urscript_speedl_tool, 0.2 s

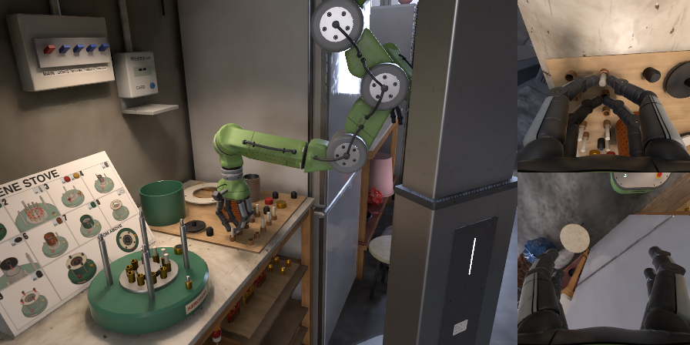R 472 316 1445, 0 100 0, -91 0 -41, 126, tips 18 -74 147, 18 74 147, -18 74 147, -18 -74 147. L -87 494 970, 0 100 0, -87 0 50, 8, tips 18 10 147, 18 -14 147, -18 -8 147, -18 6 147. Base. Camera 542, -1 33 95, 100 4 0

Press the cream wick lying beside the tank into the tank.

speedl(in_tool([0.000, 0.000, 0.000, 0.00, 0.00, 0.00]), a=5) # right
rq_move(0) # right
set_thumb([0.000, 0.000, 0.000]) # right
set_index([0.000, 0.000, 0.000]) # right
set_middle([0.000, 0.000, 0.000]) # right
set_ring([0.000, 0.000, 0.000]) # right
speedl(in_tool([0.001, -0.002, -0.002, 0.00, 0.00, 0.00]), a=5) # left
rq_move(255) # left
set_thumb([0.000, -0.032, -0.015]) # left
set_index([0.000, 0.046, -0.021]) # left
set_middle([0.000, 0.033, -0.018]) # left
set_ring([0.000, -0.044, -0.021]) # left
set_base([0.000, 0.000, 0.00])
